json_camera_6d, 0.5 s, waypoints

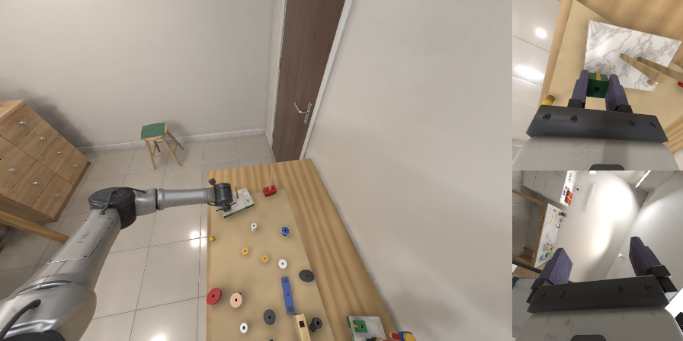R 83 265 -413, -81 56 -19, 15 -13 -98, 94. L -150 165 819, -12 41 90, 90 -34 27, 30. Base. Head 25 51. Camera 833, 0 -63 -78
{"right": {"position": [0.083, 0.265, -0.413], "rotation": [0.573, 0.819, -0.019, 0.147, -0.126, -0.981], "gripper": 0.094}, "left": {"position": [-0.150, 0.165, 0.819], "rotation": [-0.418, -0.846, 0.331, 0.901, -0.338, 0.273], "gripper": 0.030}, "base": [0.000, 0.000, 0.000], "head": [0.441, 0.891]}

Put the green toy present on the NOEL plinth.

{"right": {"position": [0.083, 0.265, -0.413], "rotation": [0.573, 0.819, -0.019, 0.147, -0.126, -0.981], "gripper": 0.094}, "left": {"position": [-0.152, 0.169, 0.829], "rotation": [-0.417, -0.846, 0.331, 0.901, -0.338, 0.272], "gripper": 0.024}, "base": [0.000, 0.000, 0.000], "head": [0.441, 0.891]}
